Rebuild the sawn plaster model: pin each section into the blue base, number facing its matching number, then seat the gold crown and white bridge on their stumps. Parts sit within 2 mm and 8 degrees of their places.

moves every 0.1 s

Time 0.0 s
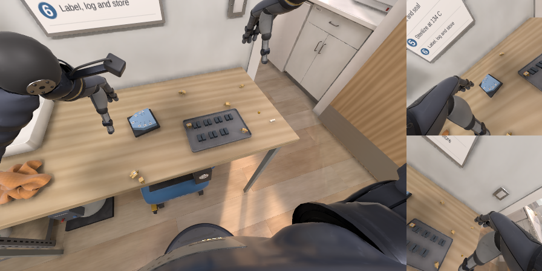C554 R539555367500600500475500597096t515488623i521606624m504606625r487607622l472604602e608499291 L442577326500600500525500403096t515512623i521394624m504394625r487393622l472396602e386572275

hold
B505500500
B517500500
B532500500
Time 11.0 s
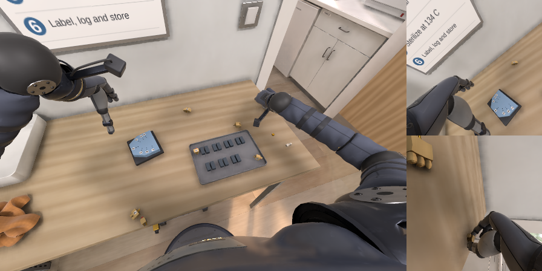C554 R578634389553578534447500585004t515533625i515561626m506544575r490540566l478539560e616591291 L442577326500600500525500403096t515512623i521394624m504394625r487393622l472396602e386572275

R501498500t501510497i502489496m500500497r500500497l501500497
R501493500t501511496
R501486501t501507498i501494498m500500497r500500497l501500497
R500484501t501505498i501495498m500500497r500500497l500500498
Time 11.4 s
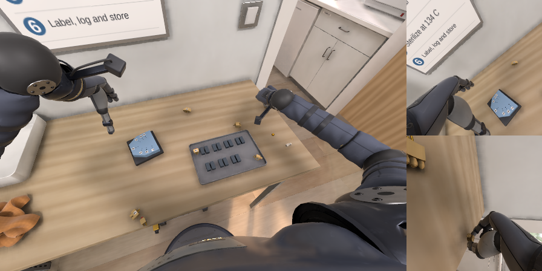C554 R578631389553578534447500585003t515534624i516560626m506544572r490540563l479539557e616590291 L442577326500600500525500403096t515512623i521394624m504394625r487393622l472396602e386572275

R499485500m500500497l500501498
R500490500m500500497r500501498
R500495500i500495499m500500497l500501499
R500499500
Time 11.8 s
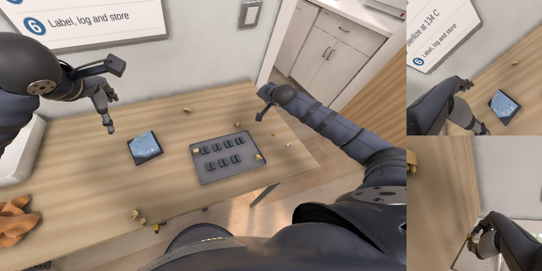C554 R578626389553578534447500585004t515534624i516560626m507544568r490541560l479540554e617588292 L442577326500600500525500403096t515512623i521394624m504394625r487393622l472396602e386572275

hold
R500500500
R497500499499500501500
R491499497498500503500
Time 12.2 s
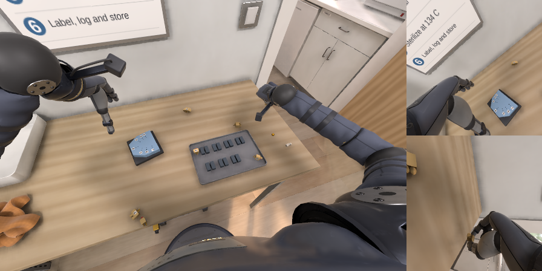C554 R578626389553578533447500585003t515534624i515560626m507544567r490541560l479540554e616589292 L442577326500600500525500403096t515512623i521394624m504394625r487393622l472396602e386572275

R481498493496499505500
R471497489494499508500
R460496485492500511500
R452496482491500514500
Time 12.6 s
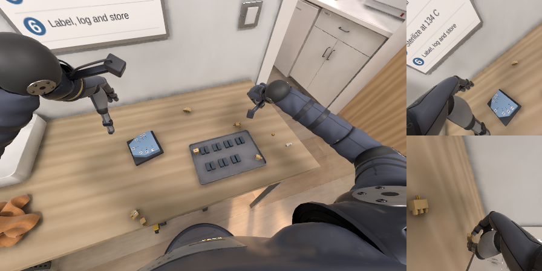C554 R562626384540588525446501584003t515534624i515560626m507544567r490541560l479540554e613591295 L442577326500600500525500403096t515512623i521394624m504394625r487393622l472396602e386572275

R449496481490499515500
R449494482489499515500
R450495483489499515500i501494498
R449497483490499515500t500505499i501495498
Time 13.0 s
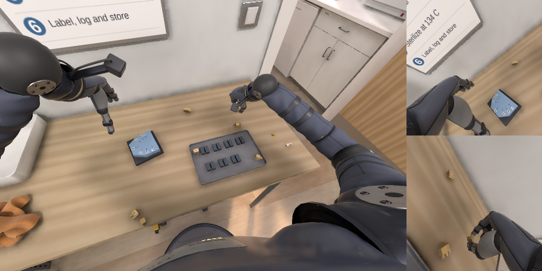C554 R539624375518598511445501583003t515534624i516560626m507544567r490541560l479540554e604597300 L442577326500600500525500403096t515512623i521394624m504394625r487393622l472396602e386572275

R449498483490499515500
R449496482489499515500
R449496483489499516500
R448496485490499516500
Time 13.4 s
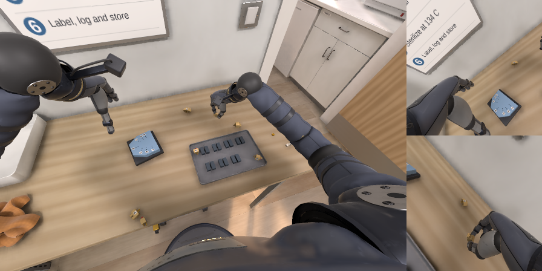C554 R515623367495600495443501582004t515534624i516560625m507544567r490541560l479540554e592603304 L442577326500600500525500403096t515512623i521394624m504394625r487393622l472396602e386572275

R448497484490499515500
R449497482489499515500
R450498482489499515500
R450500482490499515500
